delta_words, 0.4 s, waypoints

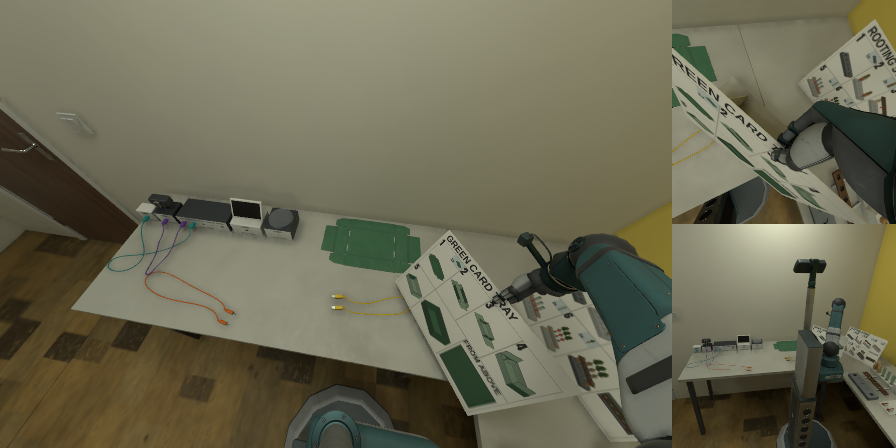R 408 578 186, -56 80 -21, 75 60 28, 0, tips 15 39 124, 20 52 125, 3 52 125. Base. Head 100 54. Camera 877, 0 81 59, 100 0 0

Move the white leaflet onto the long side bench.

R right 71 down 7 near 36 cw 14t504530485i498480490m501492496
